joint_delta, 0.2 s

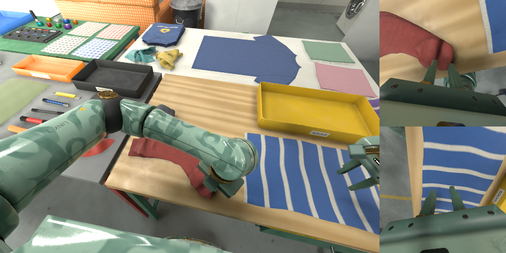R joints 73 82 -79 124 111 -99 -35, 353 -375 981, 0 0 -100, 95 31 0, 33. L joints 73 4 -98 108 103 -117 110, 307 -24 905, 8 11 -99, -57 -81 -14, 27. Torso joints 375. Base. Head 10 52. Camera 127 12 1404, 61 11 -79, 17 -99 0

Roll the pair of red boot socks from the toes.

R500500500500500501499500 L474499498492469517486500 B500500500
